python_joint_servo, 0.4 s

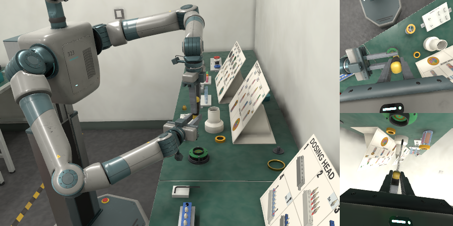R joints 36 27 -51 96 -63 38 -71, 588 76 189, 10 99 -6, -100 10 0, 26. L joints 99 25 -102 101 97 -81 -110, 590 79 227, -1 0 -100, 9 100 0, 29. Torso joints 768. Base. Camera 963 -1026 780, -37 82 -44, 93 37 -9
right.servo_j([0.625, 0.479, -0.887, 1.677, -1.095, 0.669, -1.243])
right.gripper.move(0.026)
left.servo_j([1.733, 0.433, -1.784, 1.764, 1.693, -1.407, -1.927])
left.gripper.move(0.029)
torso.move(0.768)
base.move(0.000, 0.000, 0.000)

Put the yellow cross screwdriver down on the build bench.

right.servo_j([0.623, 0.479, -0.887, 1.680, -1.093, 0.672, -1.247])
right.gripper.move(0.000)
left.servo_j([1.733, 0.435, -1.785, 1.765, 1.686, -1.404, -1.927])
left.gripper.move(0.052)
